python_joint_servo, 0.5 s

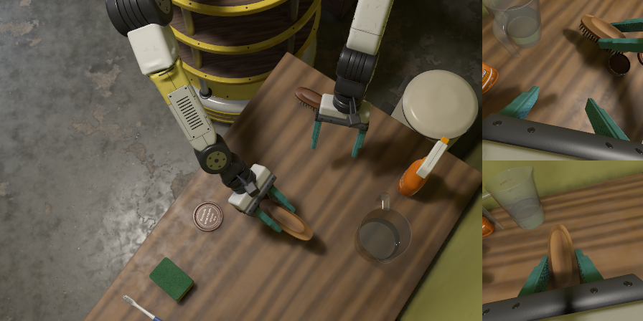R joints 9 61 15 81 64 16 67, 825 -5 81, 52 52 -68, 72 -70 1, 47. L joints 19 39 21 108 138 -15 9, 685 148 125, 39 -16 -91, -38 -93 0, 88. Camera 1091 -103 1531, -28 2 -96, 16 99 -3
right.servo_j([0.163, 1.067, 0.264, 1.418, 1.111, 0.274, 1.168])
right.gripper.move(0.047)
left.servo_j([0.338, 0.685, 0.362, 1.882, 2.415, -0.261, 0.153])
left.gripper.move(0.088)

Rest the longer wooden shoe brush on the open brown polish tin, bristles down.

right.servo_j([0.629, 1.157, 0.834, 1.720, 1.092, -0.196, 0.878])
right.gripper.move(0.037)
left.servo_j([0.336, 0.685, 0.361, 1.881, 2.415, -0.260, 0.154])
